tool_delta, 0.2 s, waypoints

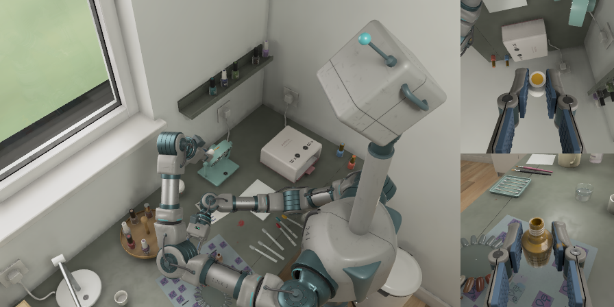R -153 1292 661, -33 24 -91, -94 0 34, 29. L -83 997 882, 38 78 51, -64 -17 75, 17. Base. Camera 1402, 0 75 66, 100 0 0

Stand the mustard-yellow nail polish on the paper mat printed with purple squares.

R464503530508499498471 L505507485506498477483 B500500500
